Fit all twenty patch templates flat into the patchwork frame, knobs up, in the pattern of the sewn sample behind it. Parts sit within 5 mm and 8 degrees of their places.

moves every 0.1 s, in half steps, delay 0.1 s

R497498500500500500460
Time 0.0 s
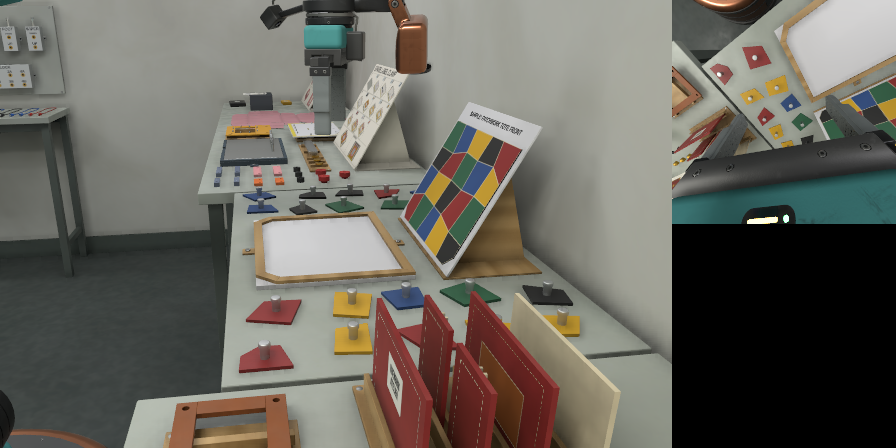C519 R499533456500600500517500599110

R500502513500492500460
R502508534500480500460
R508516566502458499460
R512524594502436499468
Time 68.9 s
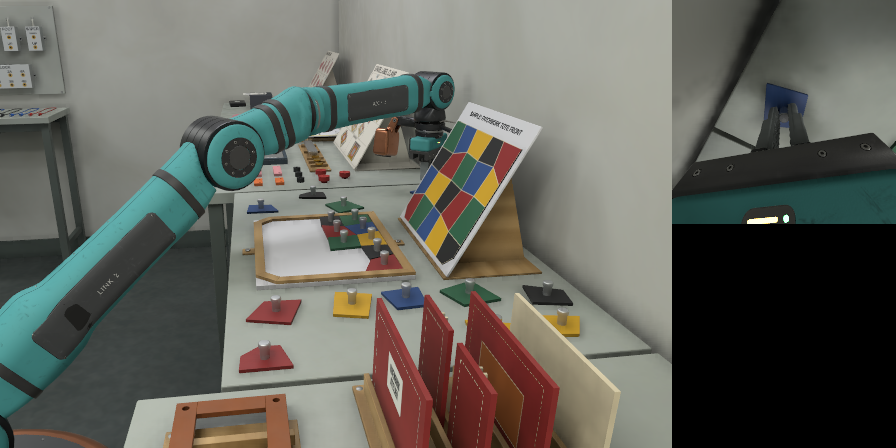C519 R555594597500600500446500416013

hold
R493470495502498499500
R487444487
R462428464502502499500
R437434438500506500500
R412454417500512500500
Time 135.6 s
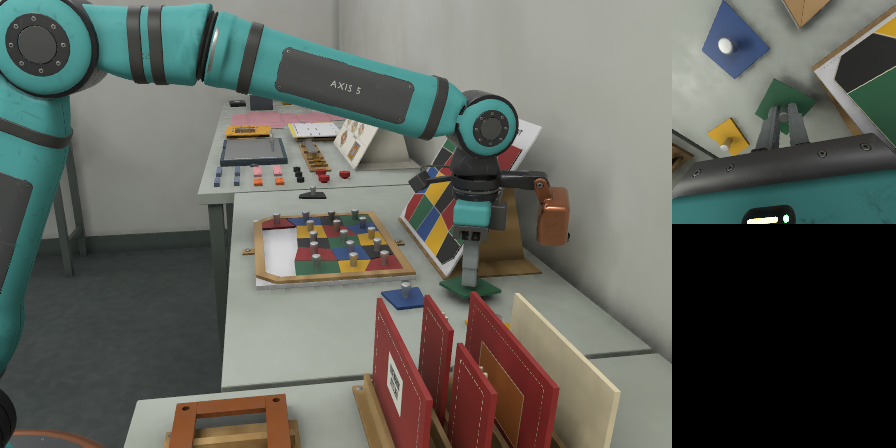C519 R549589454500600499529500596013

R390454533500512500500
R374474567500514500500
R371490595501516502500
R374496608501518502500
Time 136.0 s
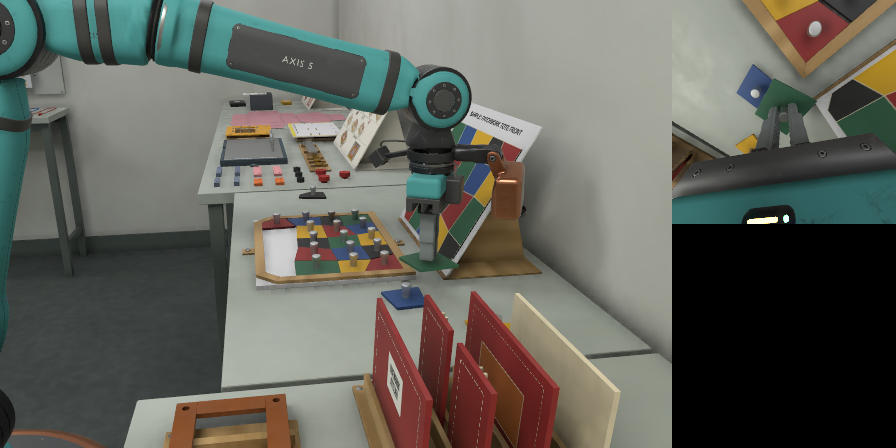C519 R532582460500600499535501594013

R376498614501518502500
R379498617501518502500
R379498620500518500500
R381498620500518500500
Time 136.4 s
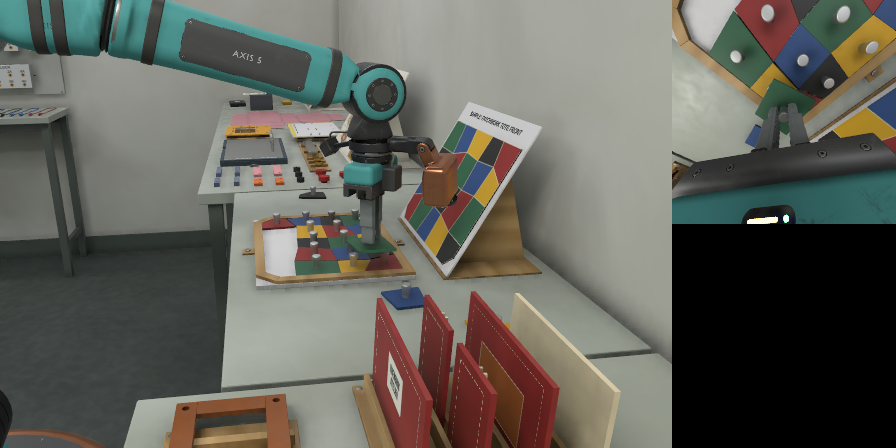C519 R512582479500600499545501589013

R381496623503518500500
R383498622503516500500
R383498622503516500500
R383500619501516502500
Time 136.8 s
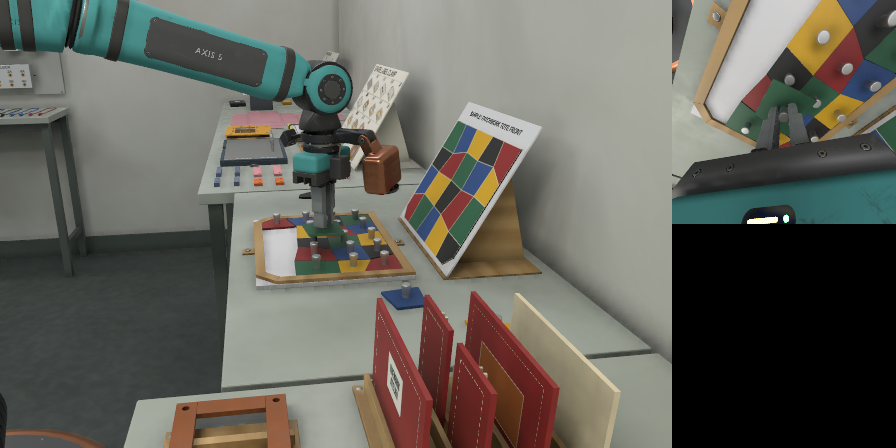C519 R492582499501600499554500584013

R392506609501516502500
R410514592501514502500
R441526561
R468536531
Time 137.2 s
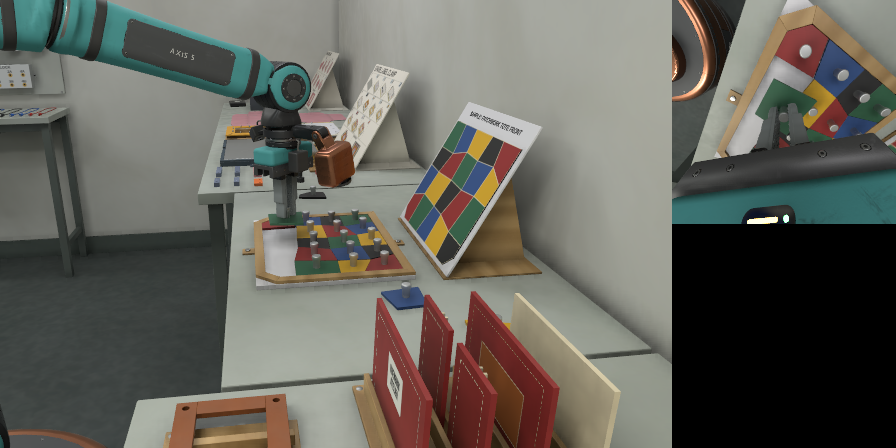C519 R476584517501600499561500579013

R490534510
R497524503
hold
R499502498
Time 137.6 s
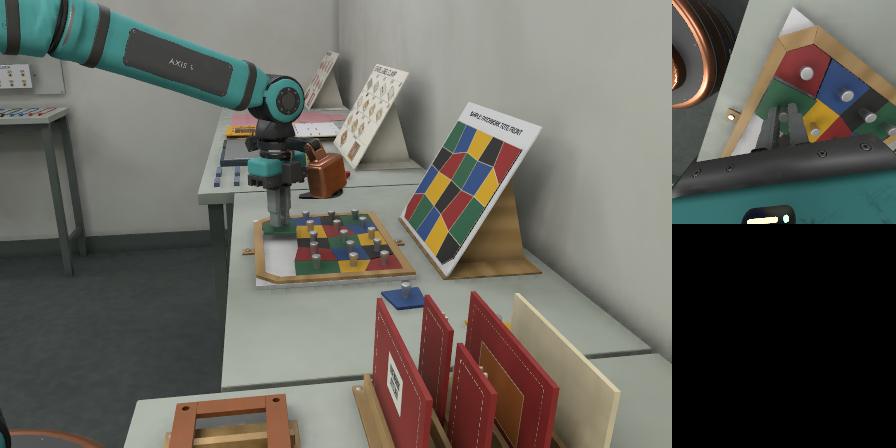C519 R473589519500600500561500579013

R499498498
R499498498
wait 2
R499498498500502500500
R499500498502504499500
R499504498
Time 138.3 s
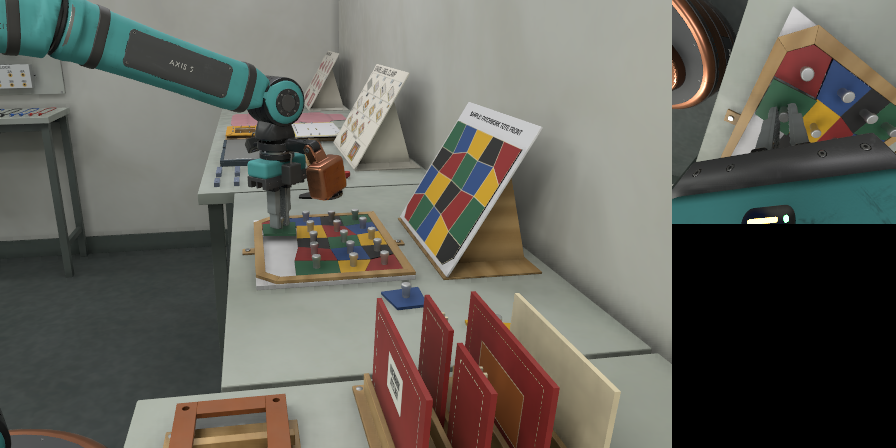C519 R473590519500600500562500579013

R499508498
R500508500
R500506503
R498502501
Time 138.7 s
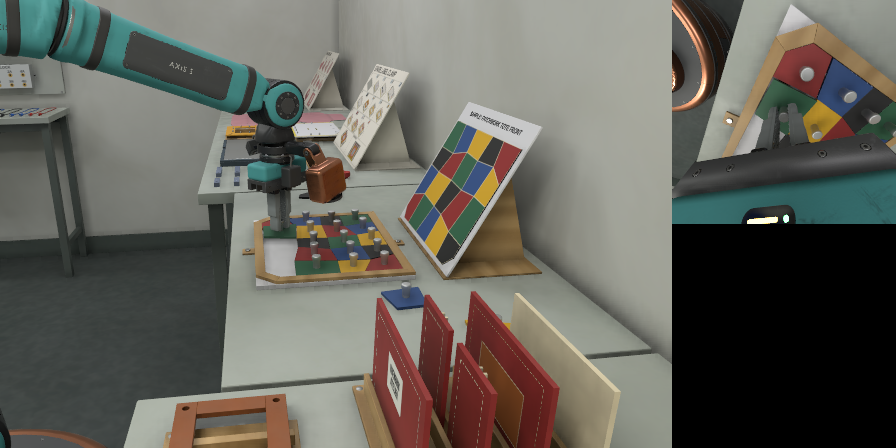C519 R474591519500600500563500578013

R497500500500500500519
hold
R499498498
hold
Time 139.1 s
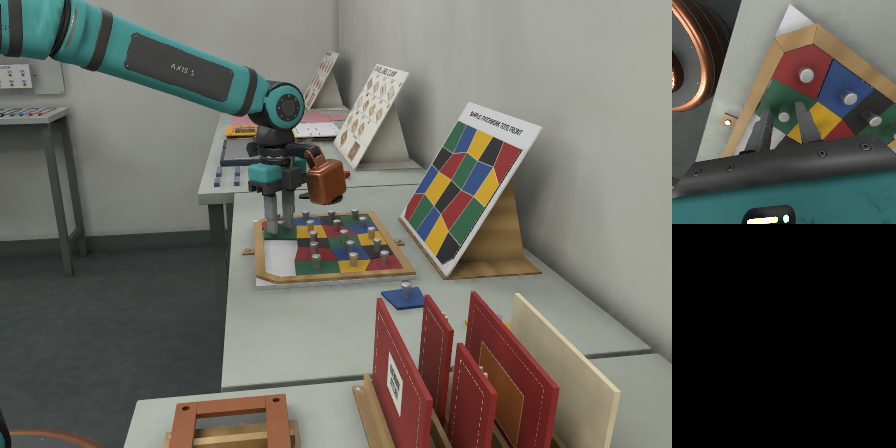C519 R474592520500600500563500578032

hold
hold
R499470498
R504448492
R527442460499498498500
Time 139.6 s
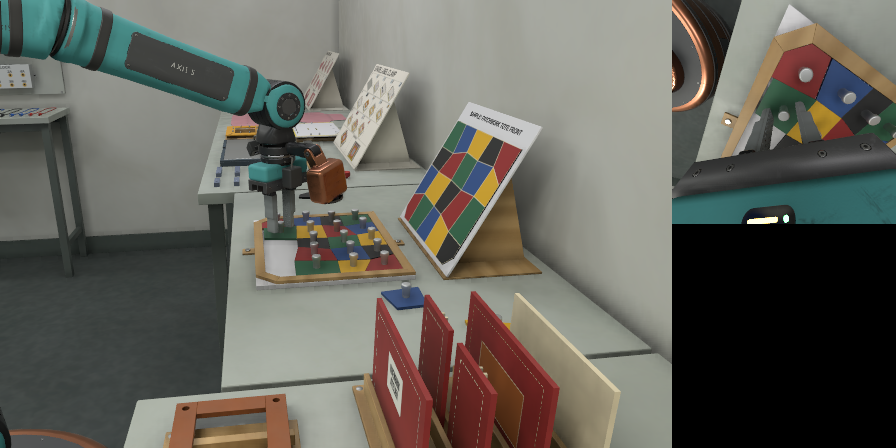C519 R474590520500600500563500578032

R553458423500496500500
R579480391500494500500
R594490374500494500500
R597496366499494498500
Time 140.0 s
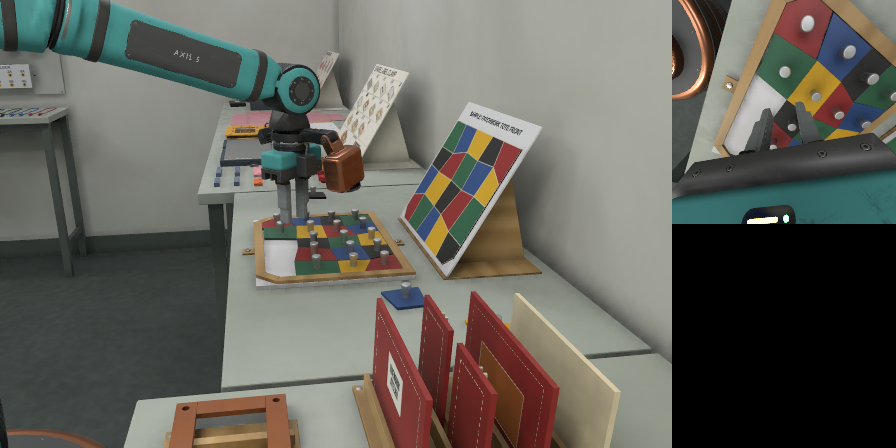C519 R483584508500600500561500579032

R599498362499494498500
R599498362499494498500
R599500362499494498500
R599500362499494498500
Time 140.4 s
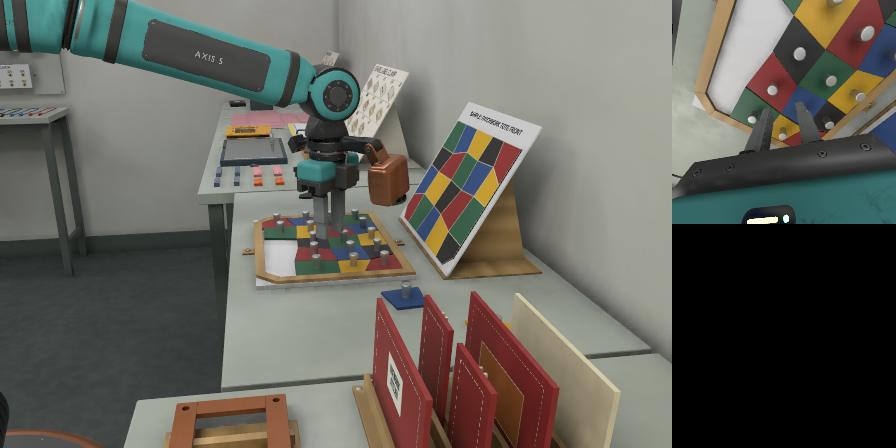C519 R500583486500600501558499581032

R599500362499494498500
R596500367497494500500
R591498377497494500500
R574500398
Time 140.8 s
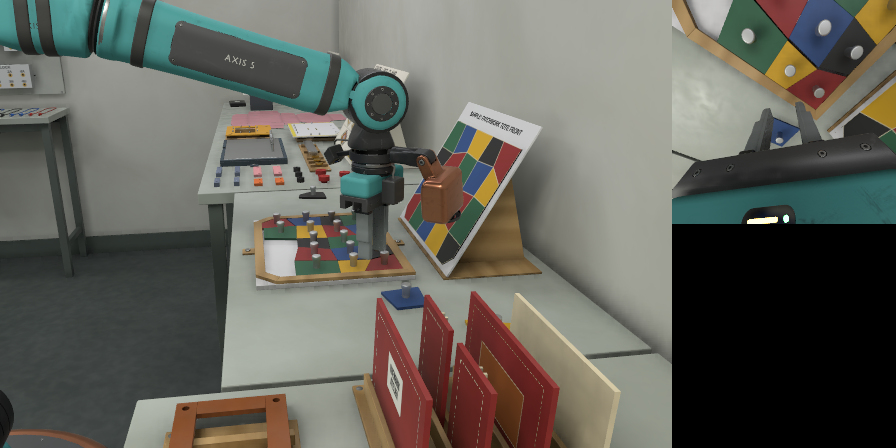C519 R516584464500600500555500583032

R556498420499496498500
R533498452
R515498475
hold
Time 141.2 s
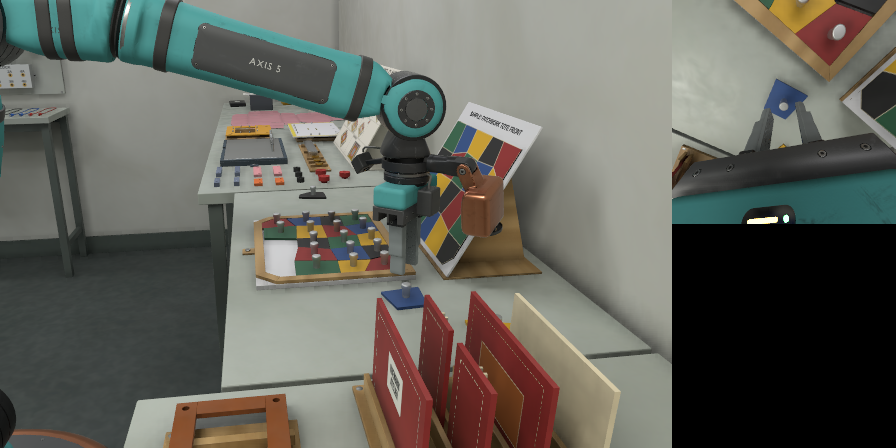C519 R525584451500600500554500584032

hold
hold
R498526501
R498554501
R498562501
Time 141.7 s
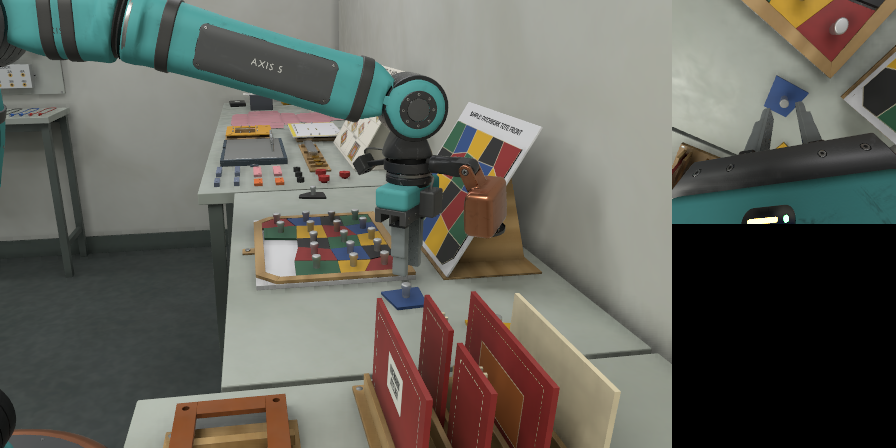C519 R525585451500600500553500584032

R497546500
R497522500
hold
hold
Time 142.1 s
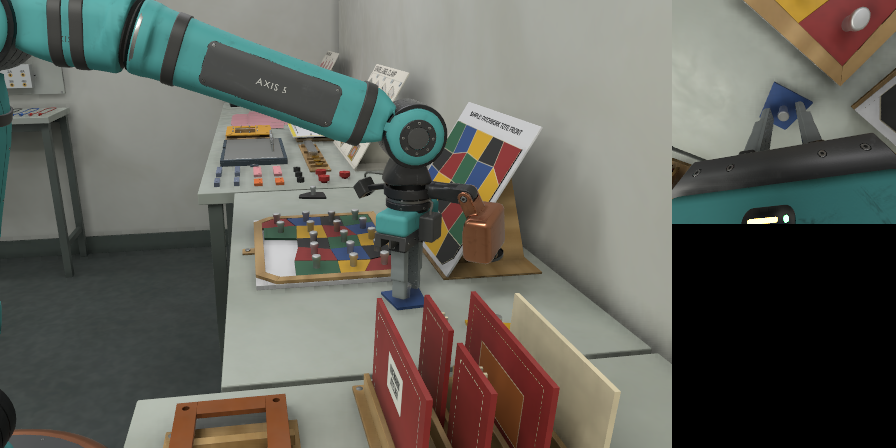C519 R526593451500600500553500585032

R499498498500500500468
hold
hold
hold
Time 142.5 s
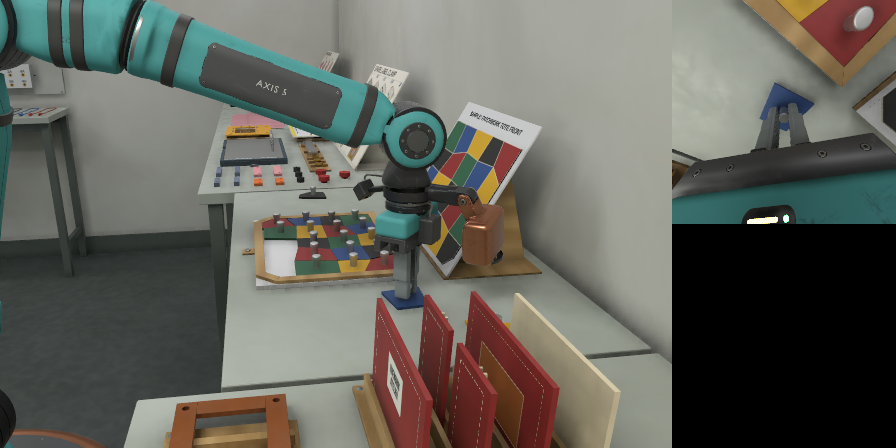C519 R526594451500600500553500585014

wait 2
R494470502
R488446510503494500500
R462430536503476500500
R435434563501452502500
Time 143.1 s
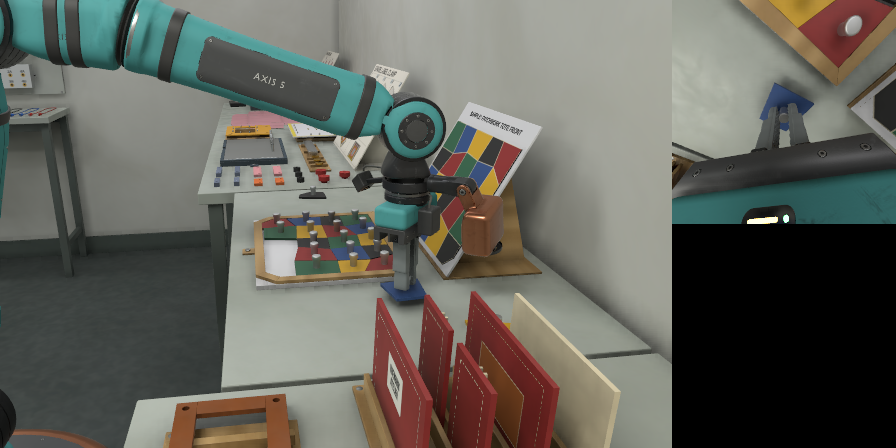C519 R525589452500600500552500585013

R411454591500432500500
R397474605500418500500
R391490610500414500500
R389496614501412502500
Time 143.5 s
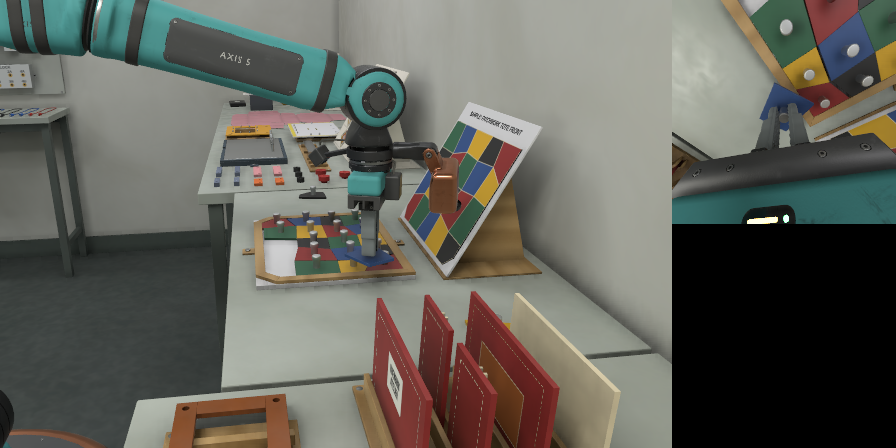C519 R511582467500600500516500599013

R389498614501412502500
R388498615501410502500
R386498614503410500500
R388500612503412500500
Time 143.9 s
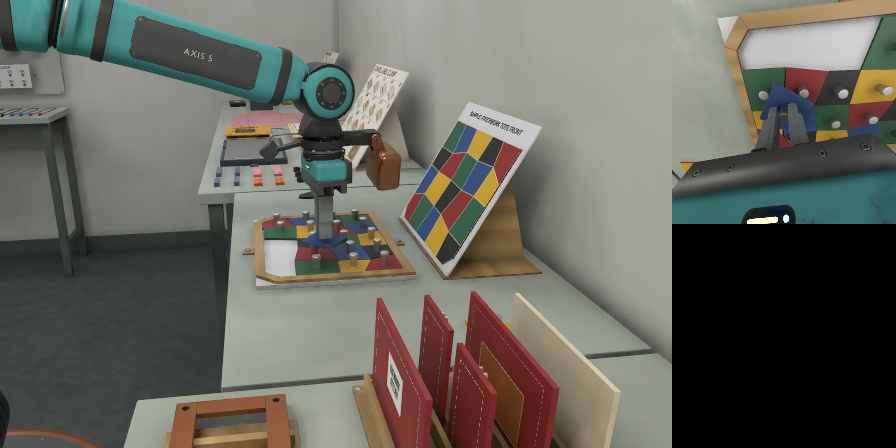C519 R493582486500600499466501594013

R396508603503418500500
R412516588501430502500
R442528558501454502500
R470536530
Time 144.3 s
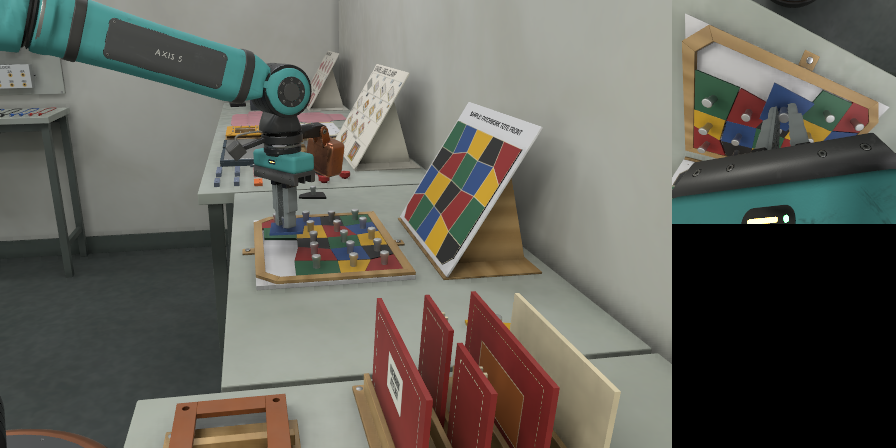C519 R476584502500600499428501569013

R489534509
R496524501501498502500
R497512500
hold
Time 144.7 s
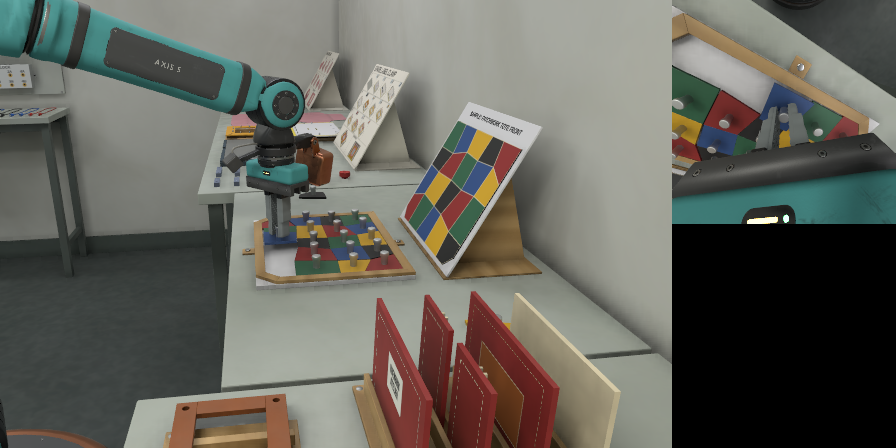C519 R474589505500600500424500565013

hold
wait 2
R499504498
R499510498500500497500
R497512500
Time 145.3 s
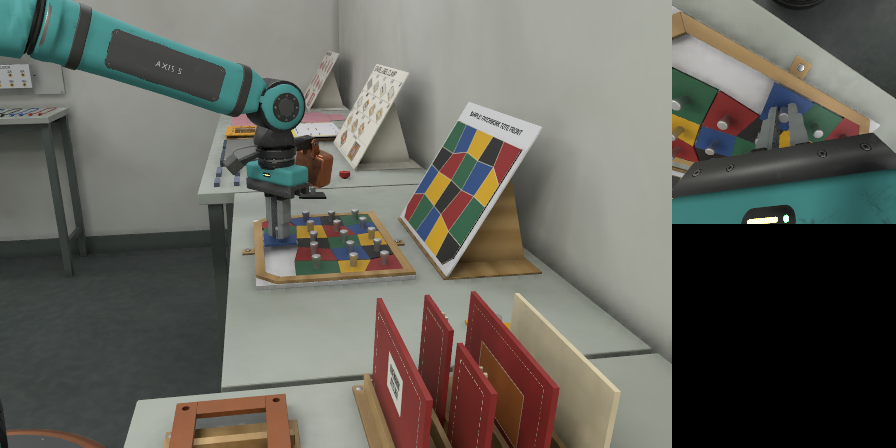C519 R474590505499600500424500565013

hold
R496502501
R497500500500500500519
hold
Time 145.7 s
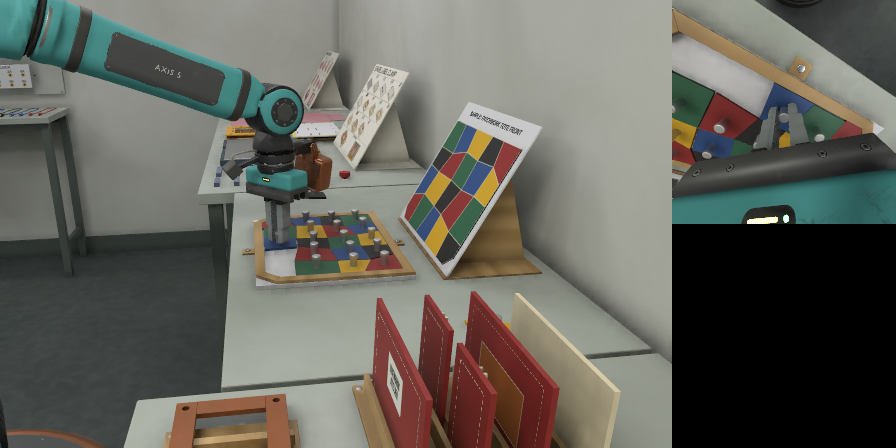C519 R474592505500600500424500565013

hold
hold
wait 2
R497470497
R504448492
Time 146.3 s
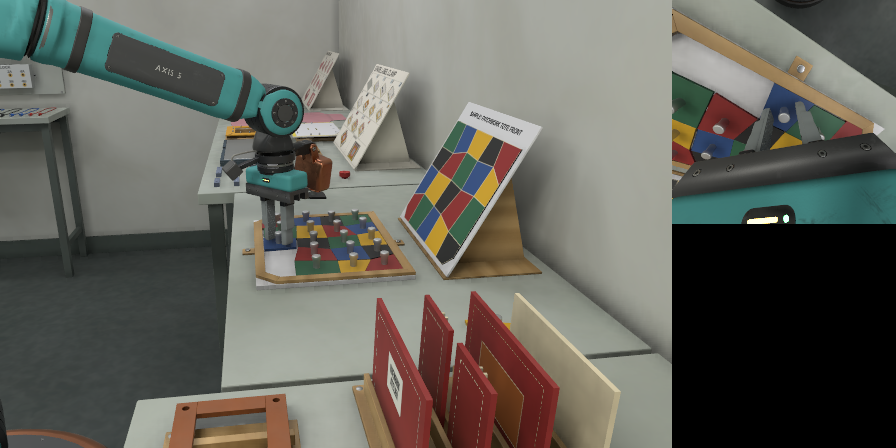C519 R474592505500600500424500565032

R531442465
R562458431
R591478403
R605490388
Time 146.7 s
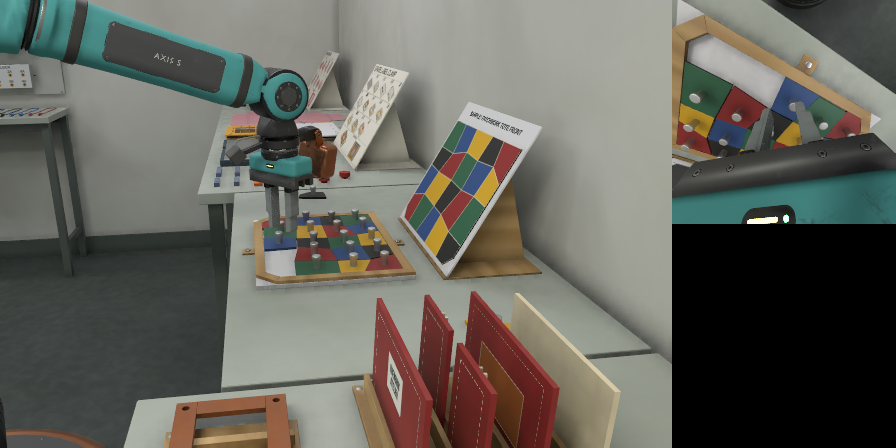C519 R478584501500600500424500565032

R611496383
R611498380
R613498379
R612498378
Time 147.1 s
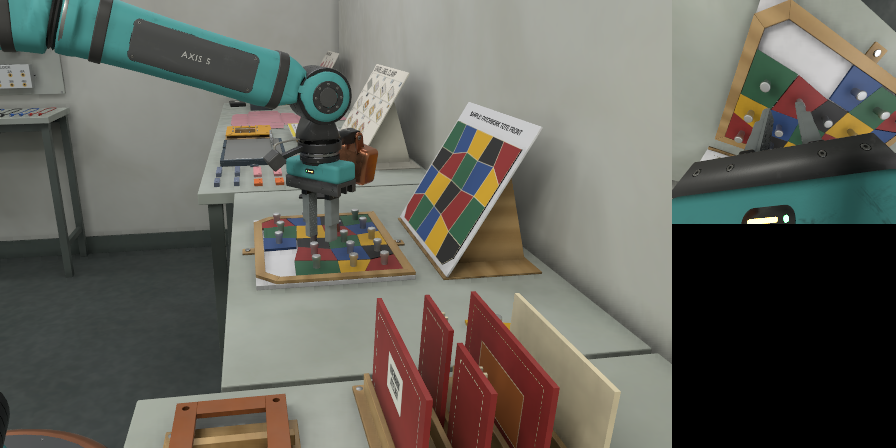C519 R496583482500600501424500565032

R612500378499498498500
R613500379
R613500379
R615500378
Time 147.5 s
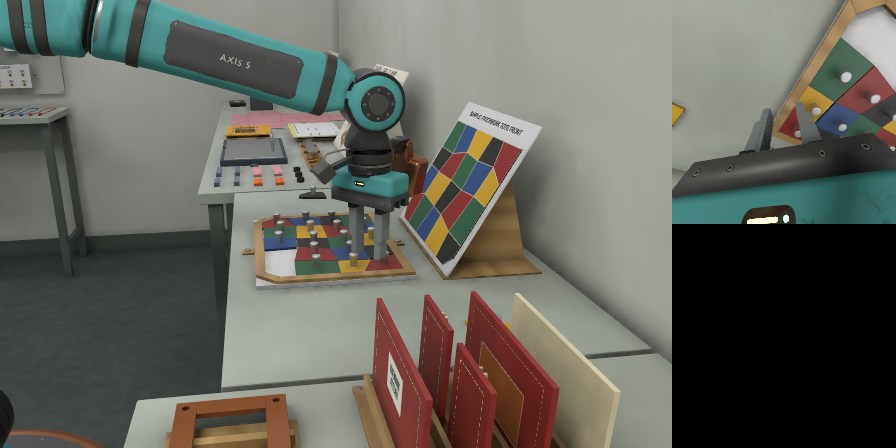C519 R515584463500600501423499564032

R615498378
R613498379
R608498383
R601500389
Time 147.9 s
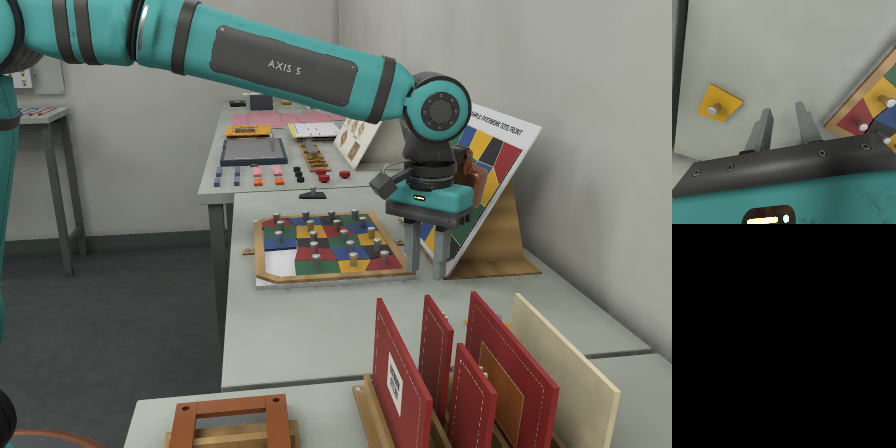C519 R534584443500600501423499564032

R585500408
R564500430
R538498458
hold
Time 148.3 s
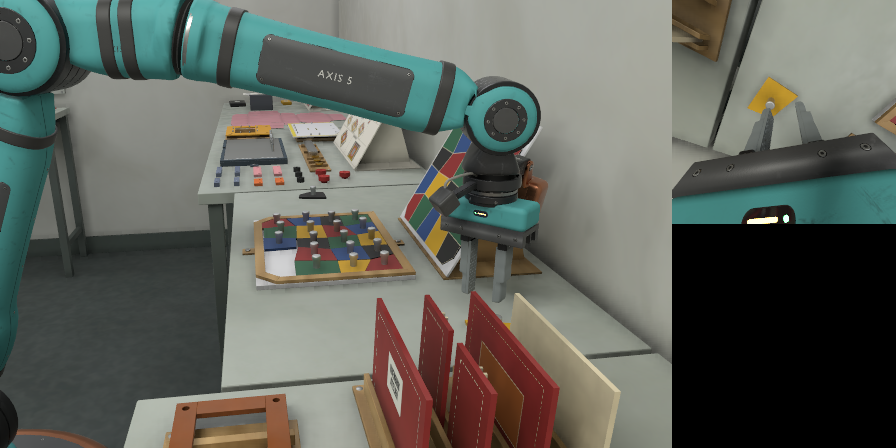C519 R549584427500600501423499564032

R505498493
hold
hold
hold
hold
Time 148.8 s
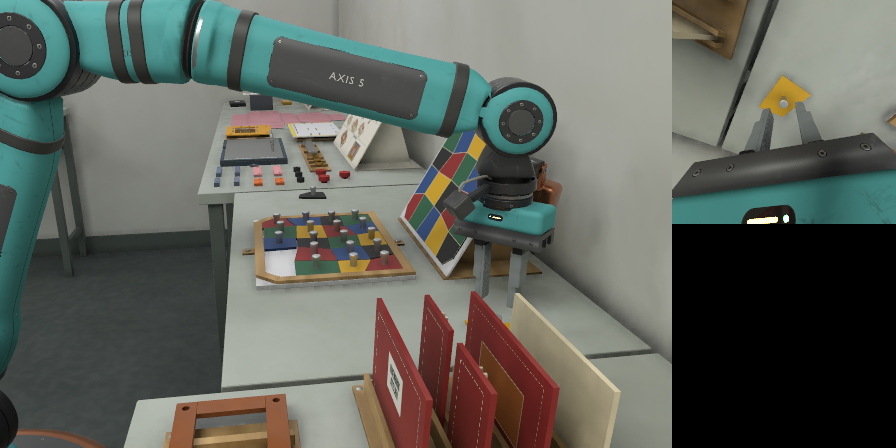C519 R552584425500600500423500564032

R498496501
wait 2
R498526501
R500552500
R499562498
R499546498
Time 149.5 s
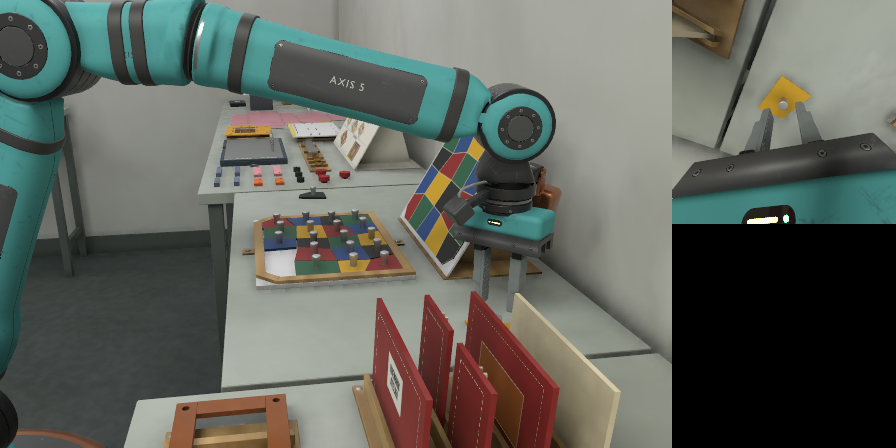C519 R552587425500600500423500564032

R497524500
hold
hold
R497498500500500500468
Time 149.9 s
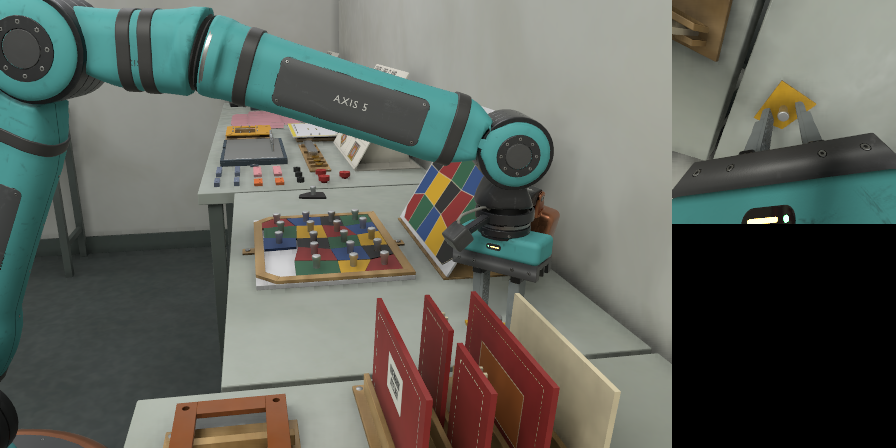C519 R552594425500600500423500564032

hold
hold
hold
hold
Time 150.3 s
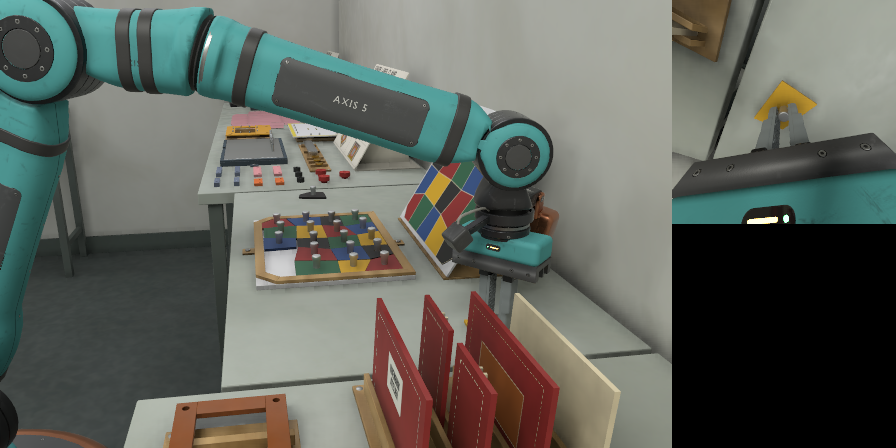C519 R552594425500600500423500564013

hold
R494472502
R486446509500502500500
R461430532500516500500
R432432559500534500500
R404452581500550500500
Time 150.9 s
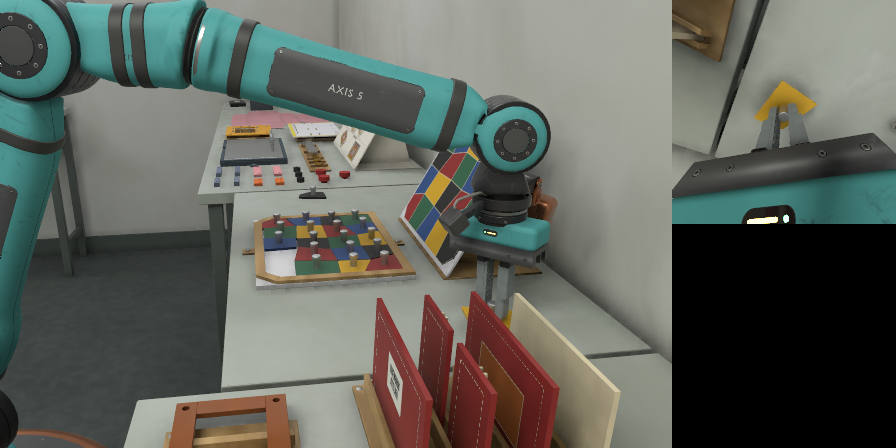C519 R550588426500600500425500566013

R388472594500558500500
R380488600503562500500
R380496603503564500500
R379498602503564500500
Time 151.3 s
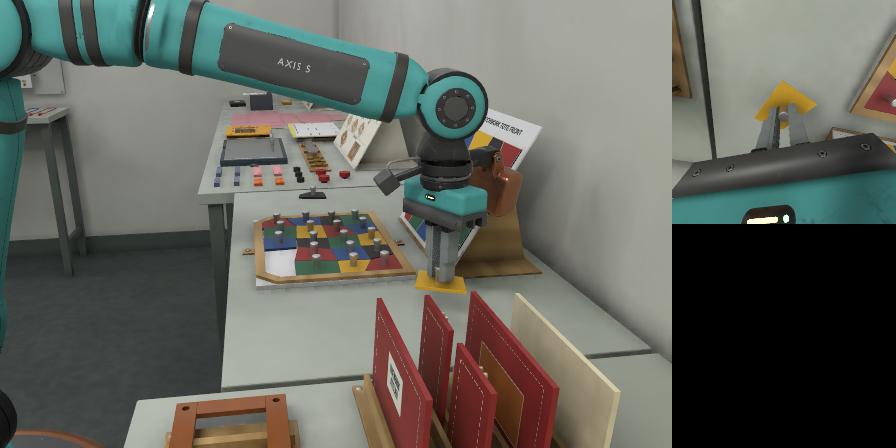C519 R533582441500600500448501585013

R379498602501564502500
R377496603500566500500
R377496603500566500500
R377496603500566500500
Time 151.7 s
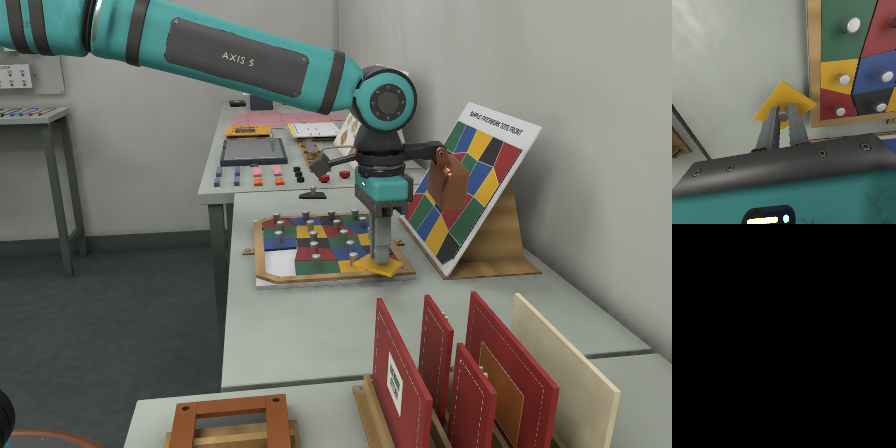C519 R513582458500600500483500598013

R379498602503564500500
R379498602503564500500
R380500600501564502500
R390506593501560502500
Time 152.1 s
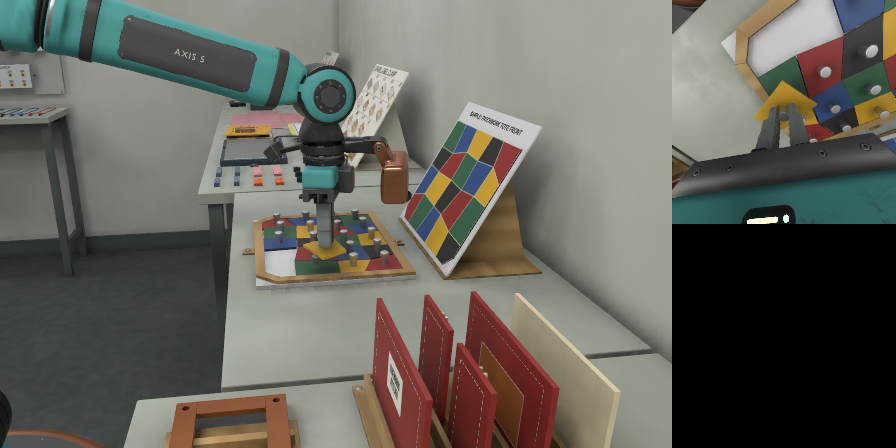C519 R494582475501600500520500598013

R405516580501550502500
R437528552501534502500
R467534527
R488532507
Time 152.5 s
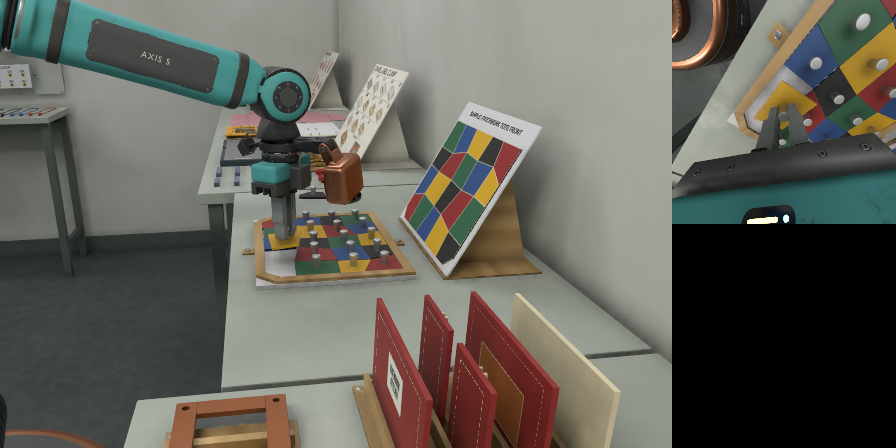C519 R477584489501600499549500587013

R497522500
hold
R499504498
hold
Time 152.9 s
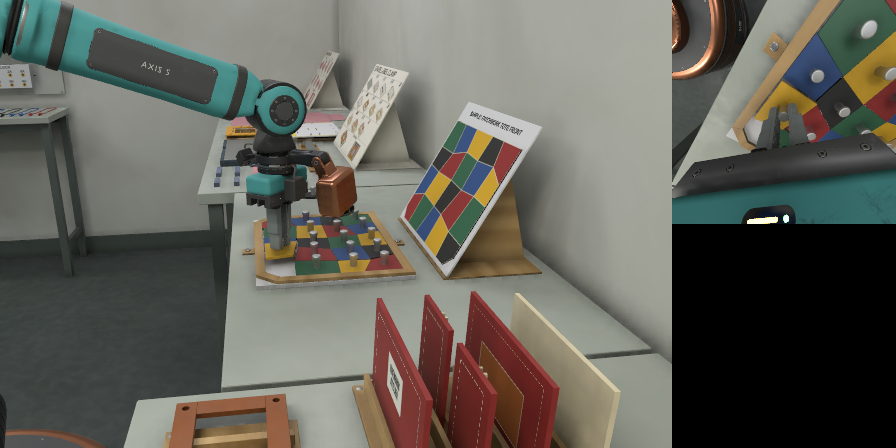C519 R476589490500600500551500586013

hold
hold
R497504500
R496510498502502499500
R496512498
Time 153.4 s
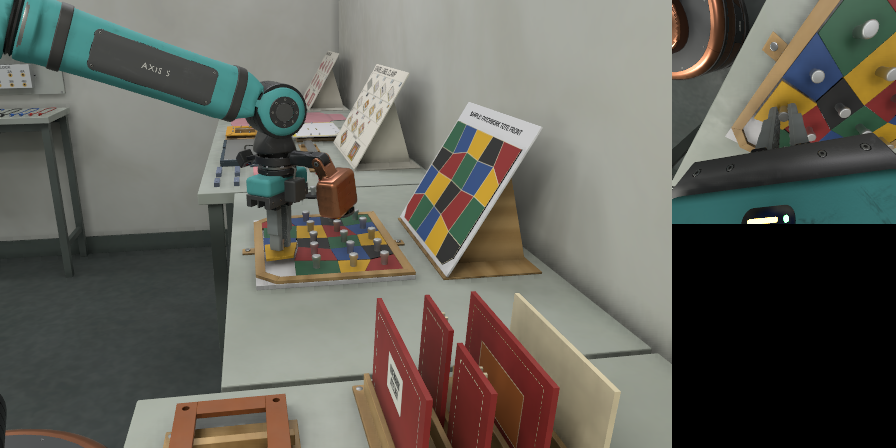C519 R476590490500600500551500586013

R497508500
R497502500
R497500500500500500519
hold
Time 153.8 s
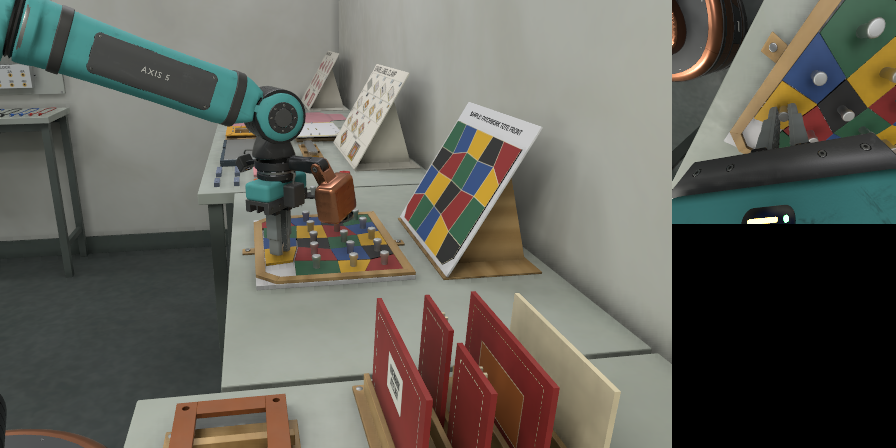C519 R476592490501600500552499586013

hold
hold
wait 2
R497472500
R499448508
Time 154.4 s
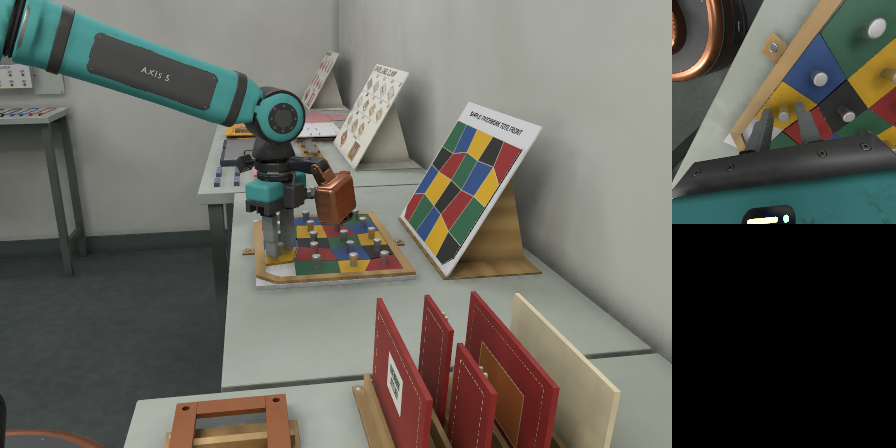C519 R476592490500600500552500586032

R504442546
R508456589
R511478628
R514492644500502500500
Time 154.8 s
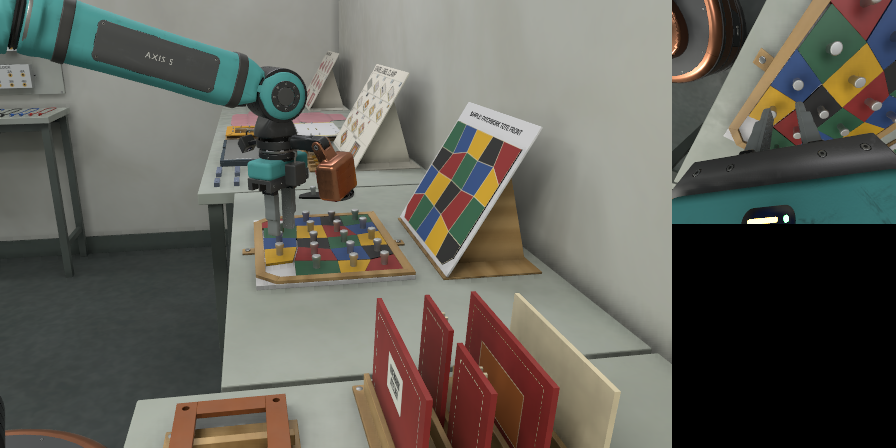C519 R477584499501600500552500586032

R512496648
R512498648
R512498648
R514500646
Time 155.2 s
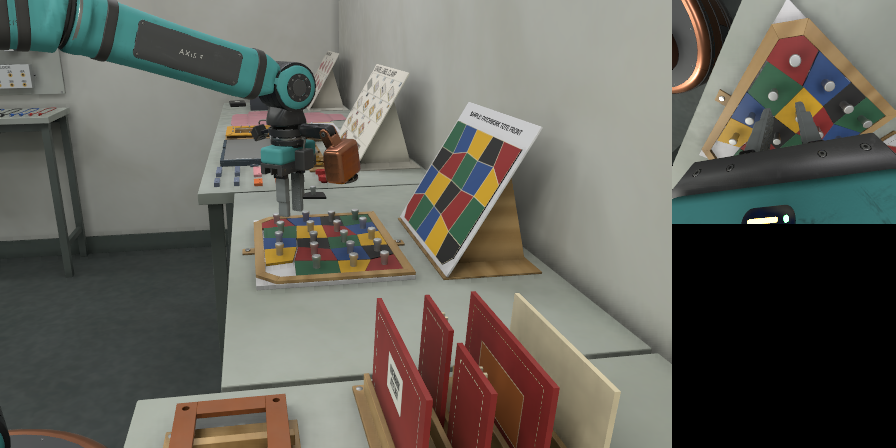C519 R479583523501600500552500585032

R515500648
R515500648
R513498649
R512498648
